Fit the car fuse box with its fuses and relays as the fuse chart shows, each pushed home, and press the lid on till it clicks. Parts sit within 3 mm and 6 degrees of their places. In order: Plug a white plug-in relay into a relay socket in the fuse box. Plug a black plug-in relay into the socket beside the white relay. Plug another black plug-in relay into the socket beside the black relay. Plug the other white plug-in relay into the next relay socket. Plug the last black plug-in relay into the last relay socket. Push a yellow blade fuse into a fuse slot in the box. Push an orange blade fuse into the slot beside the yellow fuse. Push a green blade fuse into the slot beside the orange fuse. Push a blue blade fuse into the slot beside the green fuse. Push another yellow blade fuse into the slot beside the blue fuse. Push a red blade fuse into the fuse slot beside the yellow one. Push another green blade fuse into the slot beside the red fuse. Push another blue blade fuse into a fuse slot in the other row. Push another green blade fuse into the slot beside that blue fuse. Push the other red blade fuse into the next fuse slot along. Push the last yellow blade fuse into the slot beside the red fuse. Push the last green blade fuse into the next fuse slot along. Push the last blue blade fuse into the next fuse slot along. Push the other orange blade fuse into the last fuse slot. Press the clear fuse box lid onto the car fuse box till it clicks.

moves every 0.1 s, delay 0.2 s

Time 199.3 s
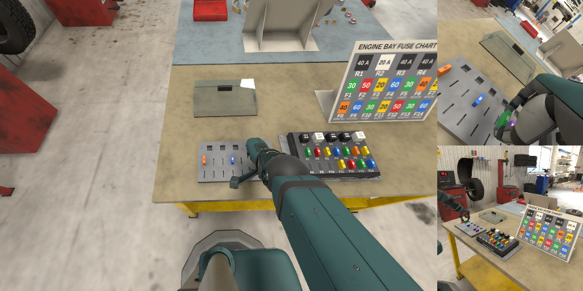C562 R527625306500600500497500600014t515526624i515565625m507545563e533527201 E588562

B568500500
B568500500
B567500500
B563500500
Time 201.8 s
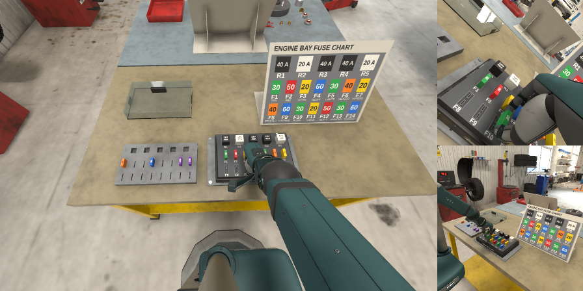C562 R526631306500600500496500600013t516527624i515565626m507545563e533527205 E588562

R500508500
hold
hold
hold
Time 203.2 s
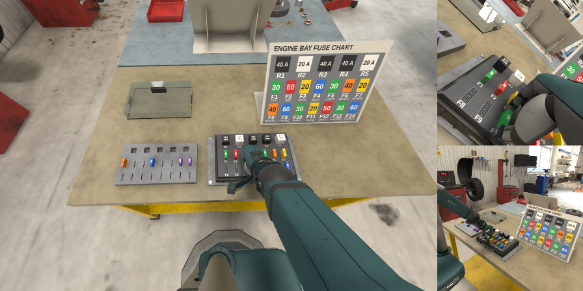C562 R526636306500600501496499600013t515527624i516565626m507545563e533528209 E588562

R500498498t500496500i500504500
R500488499t500496500
R500478501t500498500
R500477506
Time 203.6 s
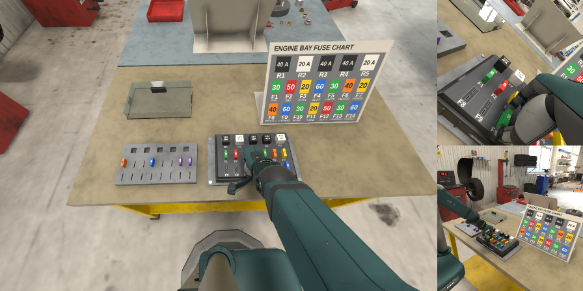C562 R526634305500600500496500600019t515524624i515570626m507545563e533528207 E588562

R500482512i500502500m500499503
R501491524i500501499m500499506
R501498531500501500500i500501500
R501502523m499500506
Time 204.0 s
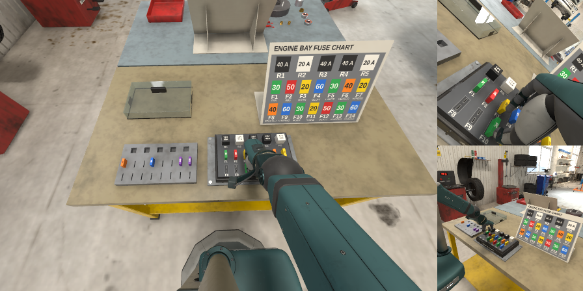C562 R526627311500600500496500600019t515523624i515571626m507544566e533528207 E588562

Rt500499500m499500505
Ri500499500m500499504
Rm500500502
Rm500500502
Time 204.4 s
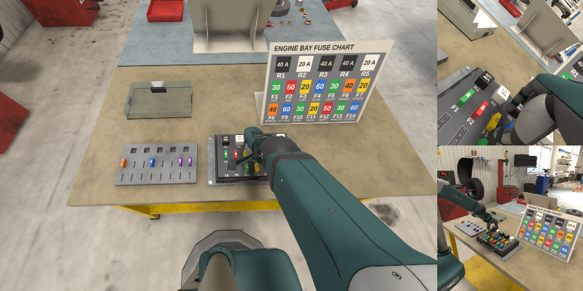C562 R526627317500600500497500600020t515523624i515572626m506544572e533529213 E588562

Rm500500501 B495500500
B485500500
B472500500
B462500500
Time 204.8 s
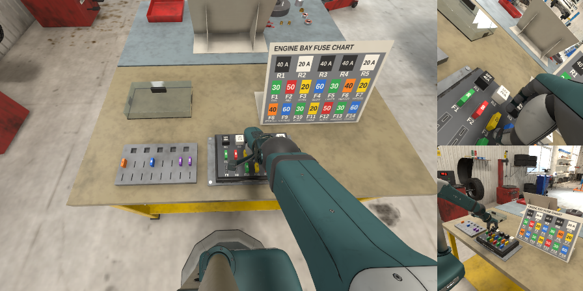C562 R526627317500600500497500600020t515522624i515571626m506543574e531529212 E588562

B453500500
B445500500
B439500500
B434500499
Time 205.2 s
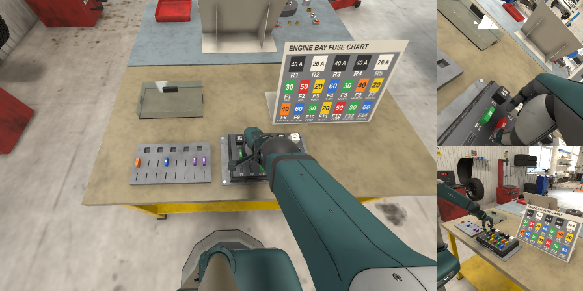C562 R526627317500600500497500600020t515522624i515571626m506543574e533529212 E588562

B432500499
B432500499
B434500500
B437500500
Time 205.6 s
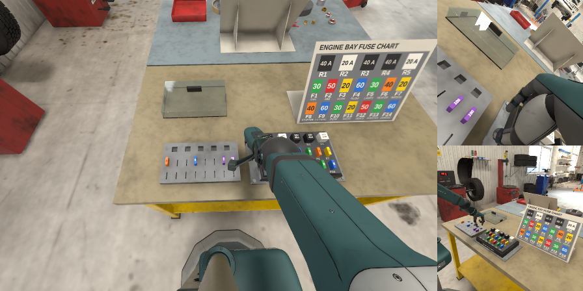C562 R526627317500600500497500600020t515522624i515571626m506543574e533529212 E588562

B443500500
B451500500
B460500500
B470500500
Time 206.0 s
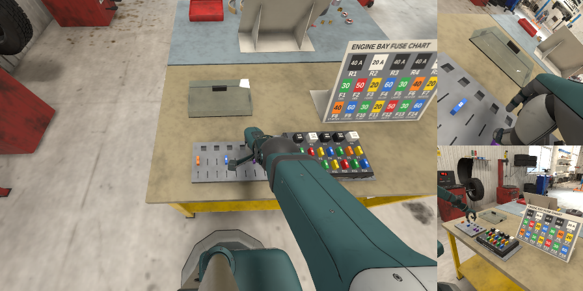C562 R526627317500600500497500600020t515522624i515571626m506543574e531529212 E588562

B481500500
B492500500
hold
hold
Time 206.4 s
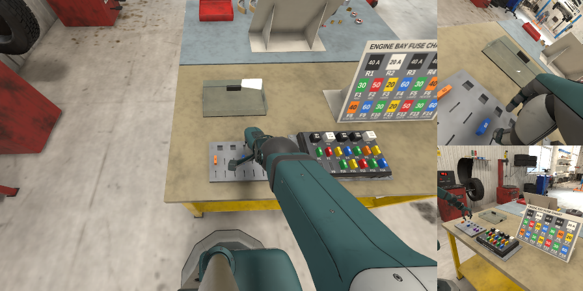C562 R526627317500600500497500600020t515522624i515571626m506543574e533529212 E588562

R499518500 B500500500
R497534500
R498536501500499500500
R499526500
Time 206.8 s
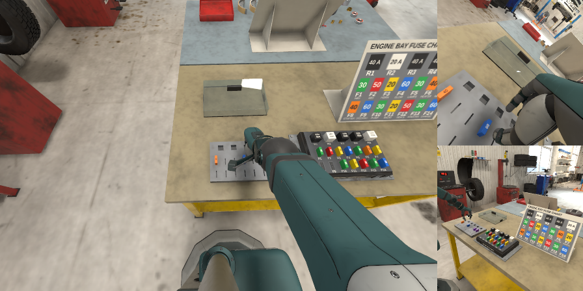C562 R526634317500600500497500600020t515522624i515571626m506543574e533530217 E588562

R500517499500500500500
R500510500
R500505500
hold
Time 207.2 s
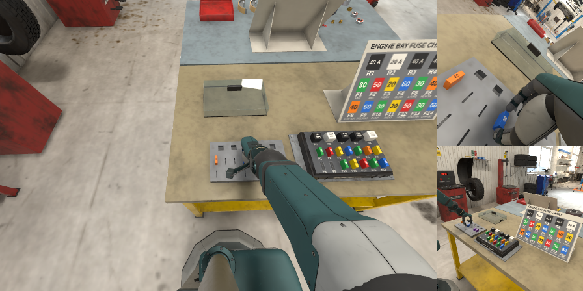C562 R525642317500600500497500600020t515522624i515571626m506543574e532531222 E588562

hold
hold
Rt500511501i501487500
hold
Rt500511500i500492499
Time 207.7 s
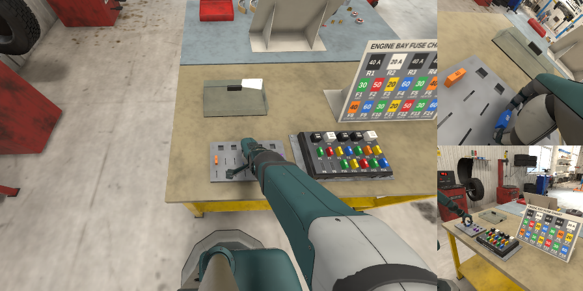C562 R525643317500600500497500600017t515524624i515569626m506543574e532531222 E588562

Rt501503499
Rt501507497i501490496m500500498
Rt501511496i502485496m500500497
R500497500t501513496i502487496m500500497
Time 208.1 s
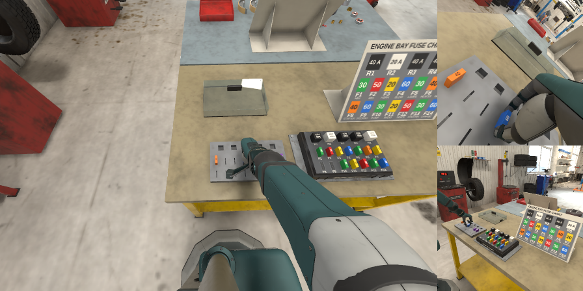C562 R525643317500600500497500600014t515526625i515566626m506543574e532531222 E588562

R500491500m500500497
R500478497t501512497m500500497
R501463491
R501460482m500500497
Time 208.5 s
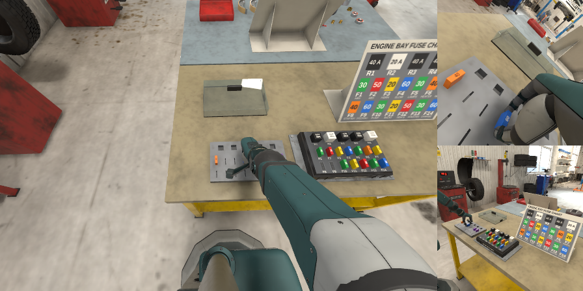C562 R525640316500600500497500600013t515526624i515565626m507544570e533530219 E588562

R502468473
R502481475i502489497m500500497
R501492486
Rm500500497
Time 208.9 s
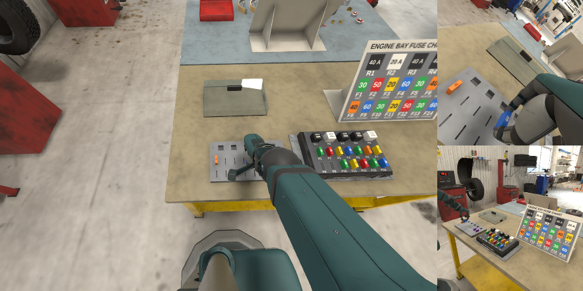C562 R526625307500600500497500600013t515525625i515564626m507544567e533527203 E588562

hold
hold
Rm500501498 B502500500
B510500500
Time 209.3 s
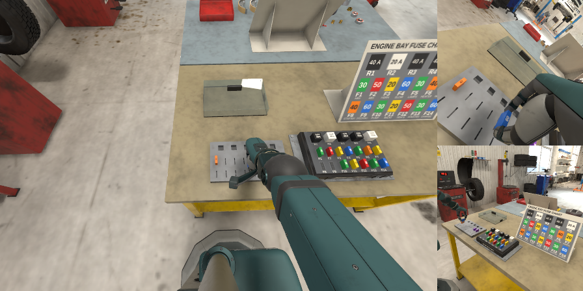C562 R526625306500600500497500600013t515525625i515564626m507544564e533527202 E588562

B523500500
B535500500
B545500500
B553500500
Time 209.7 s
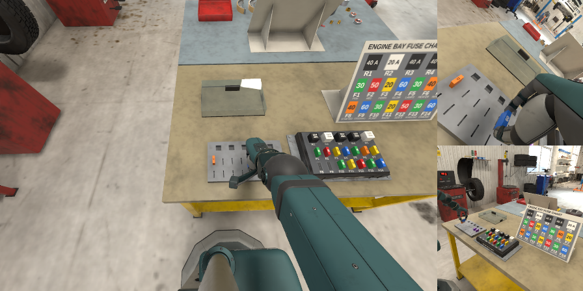C562 R526625306500600500497500600014t515525625i515564626m507545562e533527202 E588562

B560500500
B565500500
B567500500
B566500500
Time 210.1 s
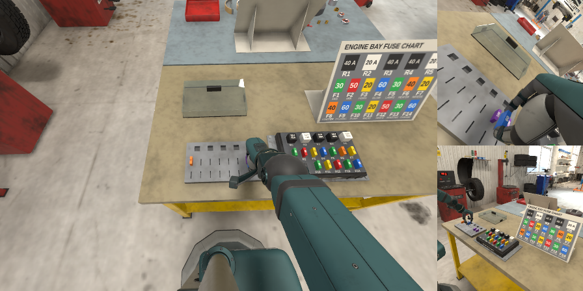C562 R526625306500600500497500600014t515525625i515564626m507545562e533527202 E588562

B563500500
B558500500
B552500500
B542500500
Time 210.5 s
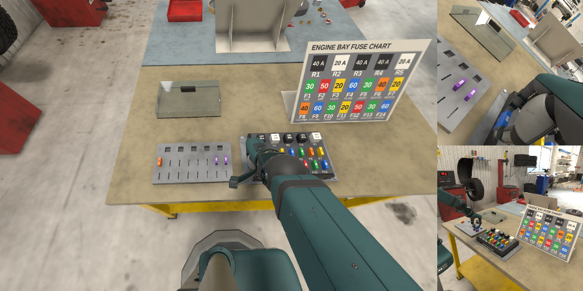C562 R526625306500600500497500600014t515525625i515564626m507545562e536527202 E588562

B531500500
B519500500
hold
hold
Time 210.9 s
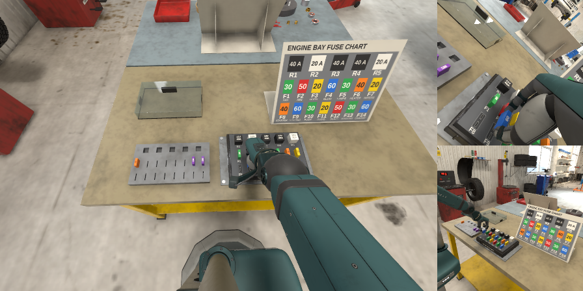C562 R526625306500600500497500600014t515525625i515564626m507545562e533527202 E588562

hold
hold
hold
hold
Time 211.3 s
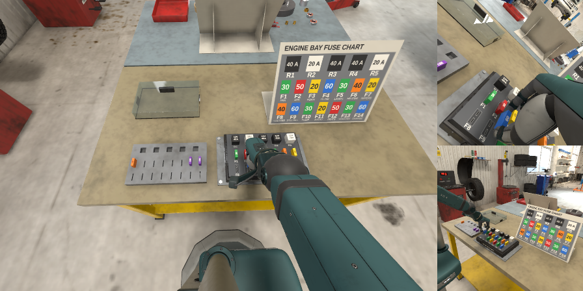C562 R526625306500600500497500600014t515525625i515564626m507545562e533527202 E588562

R500508500t501515496i502487496
R501515500t501519495i502484495
R500516500
R500513500t502519495
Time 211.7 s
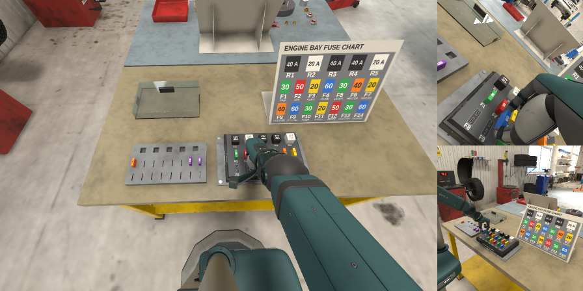C562 R526628306500600500497500600014t515526624i515565626m507545562e533527204 E588562

R500507500i503483495
hold
hold
hold
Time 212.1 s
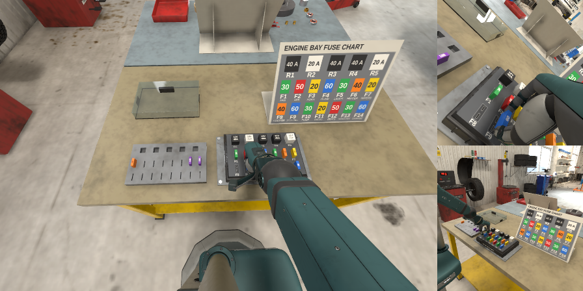C562 R526632306500600500497500600013t515526624i515565626m507545562e533528206 E588562

R500500500
R500501500
R500505500
R500507499
R500505499
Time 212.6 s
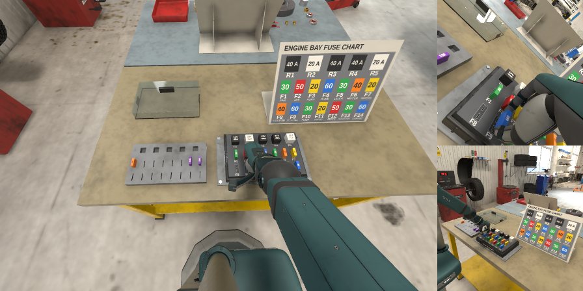C562 R526633306500600500497500600013t515527624i516565626m507545562e533528206 E588562

hold
R500502500
hold
R500502500t502520494i503480494
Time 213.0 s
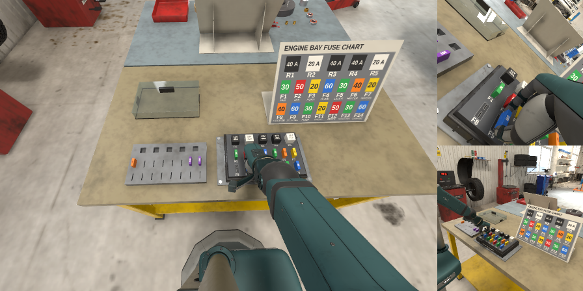C562 R526633306500600500497500600013t515527624i516565626m507545562e533528207 E588562

R500506500t502521493i503479493
R500511500t502522493
R500511499t502521493
R500510499
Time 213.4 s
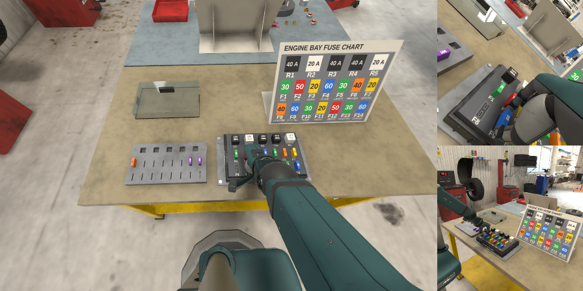C562 R526635307500600500497500600013t515527624i515565626m507545562e533528209 E588562

R500508500
hold
hold
R500504498t501511497i501489497
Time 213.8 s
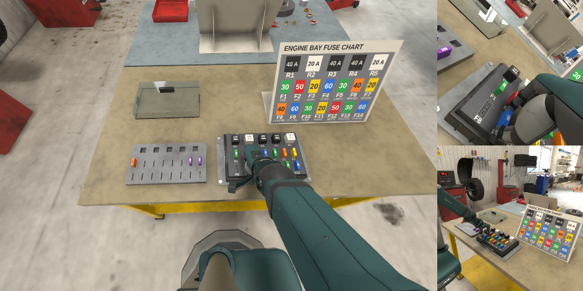C562 R526636307500600500497500600013t515527624i515564626m507545562e533528210 E588562

R500502497t500501500i500501500
R500501497t500498500i500502500
R500498498t500495500i500503500
R500489499t500495500i500502500
R500479501t500498500
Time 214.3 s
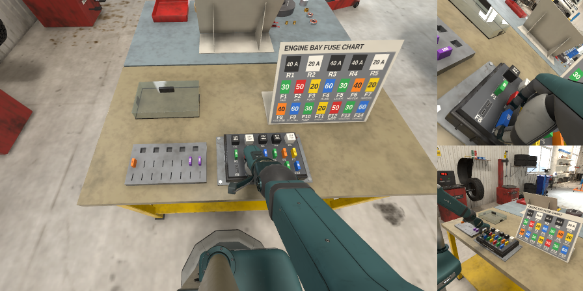C562 R526636306500600500497500600017t515525624i515569626m507545562e533528208 E588562

R500477505
R499483512i500502499m500499503
R499491524m500499507
R499498530i500501500m500499509
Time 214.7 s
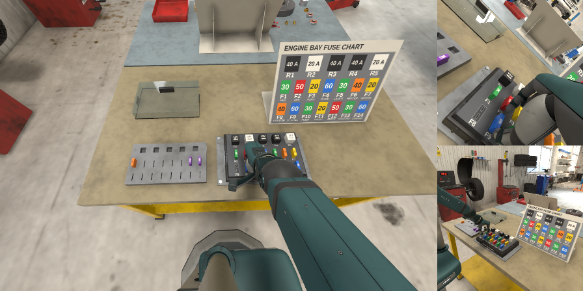C562 R526628307500600500497500600019t515523624i515570626m507545562e533527205 E588562

R500501522
R500501508m499500505
Rt500500501
hold
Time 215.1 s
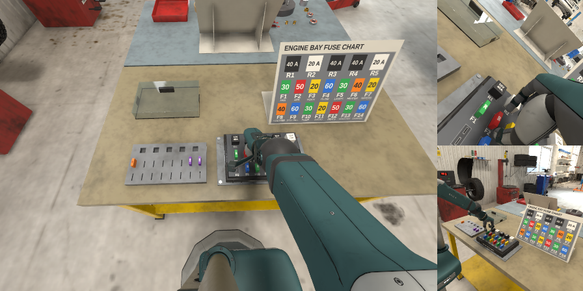C562 R526627317500600499497501600019t515523624i515572626m507543572e533529213 E588562

hold
B495500500
Rm500500501 B486500500
B476500500
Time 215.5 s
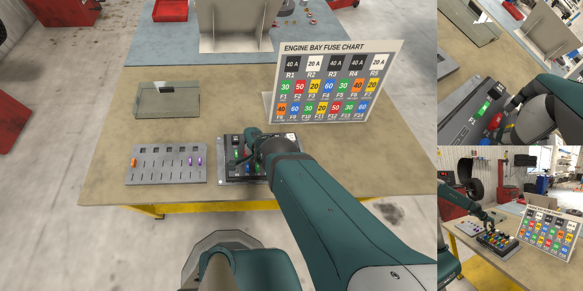C562 R525627317500600500497500600019t515523625i515572626m506543573e532529213 E588562

B467500500
B458500500
B450500499
B443500499
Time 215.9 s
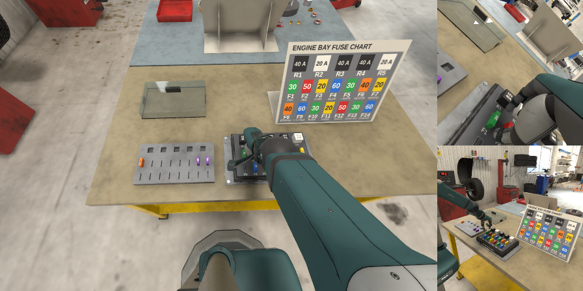C562 R525627316500600500497500600019t515523625i515572626m506543574e532529213 E588562

B437500500
B433500500
B431500500
B430500499
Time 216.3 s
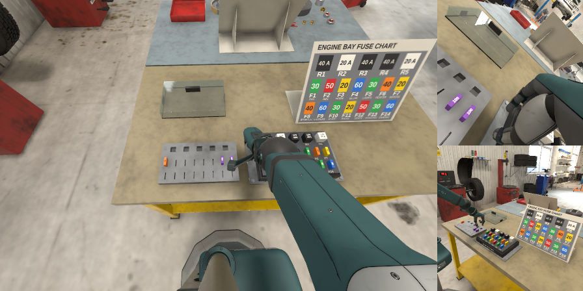C562 R526627316500600500497500600019t515523625i515572626m506543574e529529212 E588562

B431500499
B432500499
B435500500
B440500500
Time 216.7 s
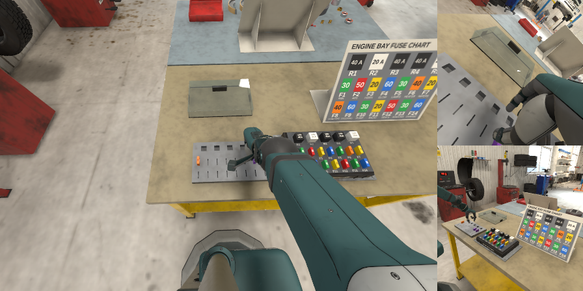C562 R526627316500600500497500600019t515523625i515572626m506543574e533529213 E588562

B447500500
B454500500
B462500500
B471500500
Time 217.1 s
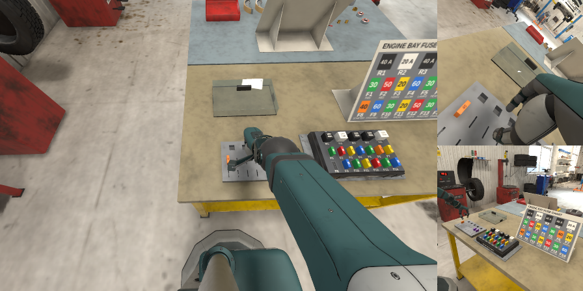C562 R526627316500600500497500600019t515523625i515572626m506543574e533529213 E588562

B481500499
B491500499
hold
hold
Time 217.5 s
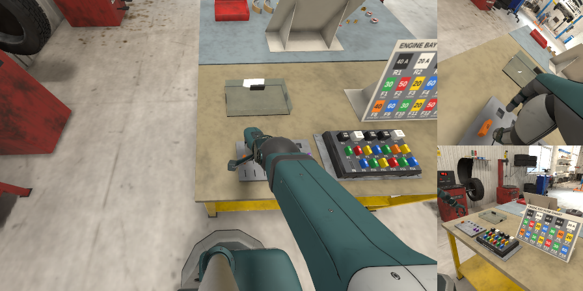C562 R526627316500600500497500600019t515523625i515572626m506543574e533529213 E588562

hold
hold
R501516500
R502532500
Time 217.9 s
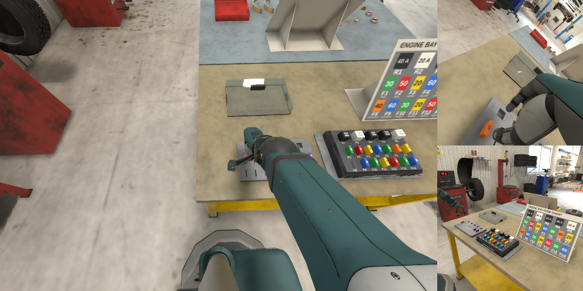C562 R526627316500600500497500600019t515523625i515572626m506543574e533529213 E588562

R501535500
R500526500
R500517500
R500511500
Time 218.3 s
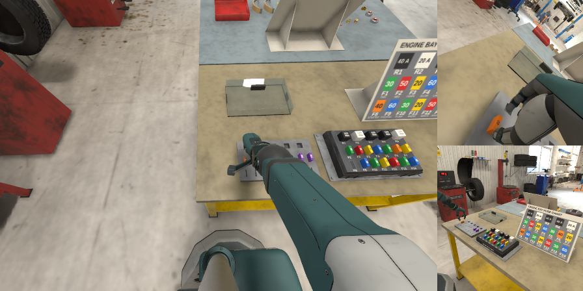C562 R526640316500600500497500600019t515523625i515572626m506543574e533531220 E588562

hold
hold
R500500500
hold
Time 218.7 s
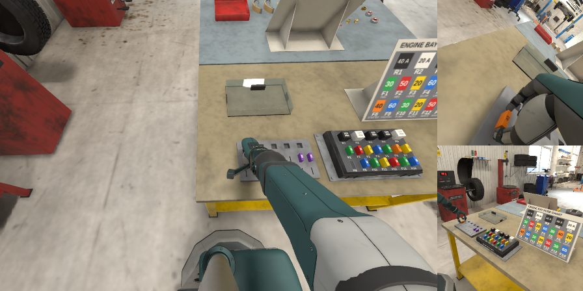C562 R526643317500600500497500600019t515523625i515572626m506543574e533531222 E588562

Rt500507500i500492500
Rt500513500i501486500
Rt500503499i500494499
Rt501506498i501495498m500501499
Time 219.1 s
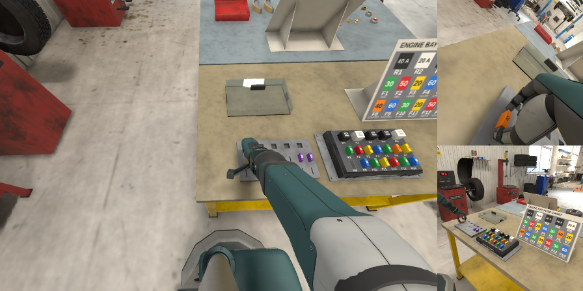C562 R526643317500600500497500600015t515526625i515568626m506543574e533531222 E588562

Rt502510496i502491496m500500497
Rt502513497i502490497
R500499500i501489497m500500497
R500494500t501512497m500500497
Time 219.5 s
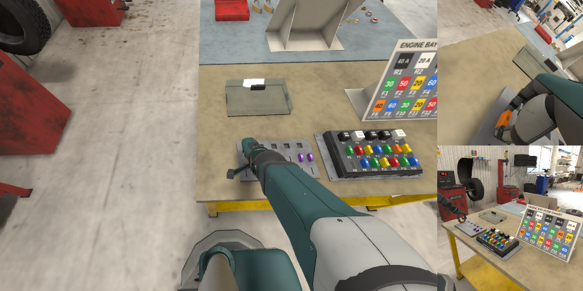C562 R526643317500600500497500600013t515527624i516566625m506543572e533531222 E588562

R500486499m500500497
R500470494m500500497
R500458488
R500462478m500500497
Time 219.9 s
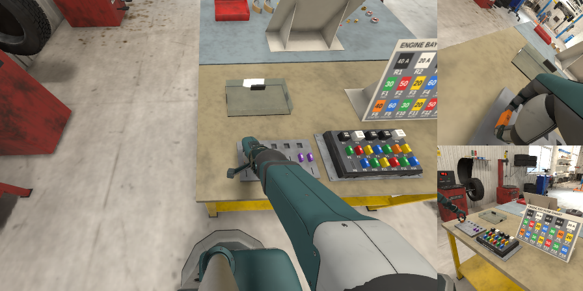C562 R526636316500600500497500600012t515527624i515566625m506543568e533530217 E588562

R500474472
R499487480m500500497
hold
R500500500
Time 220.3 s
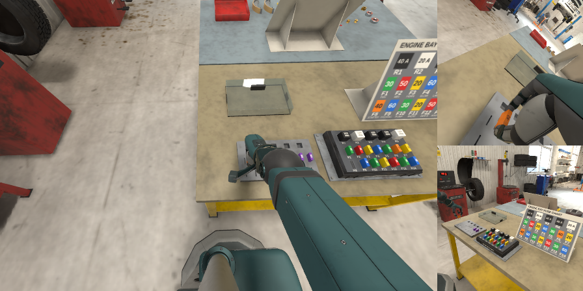C562 R526624307500600500497500600012t515527624i515566625m506544565e533527202 E588562

Rt500512497m500501499
hold
hold
B502500500
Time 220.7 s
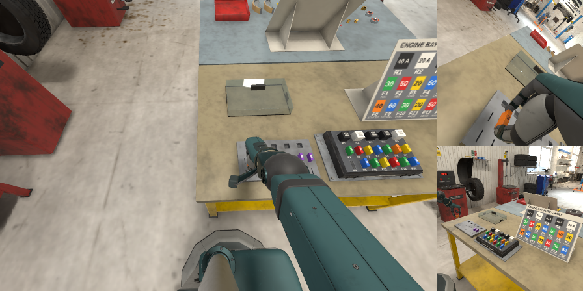C562 R526624306500600500497500600013t515527624i515566625m506544563e533527202 E588562

B509500500
B520500500
B531500500
B541500500
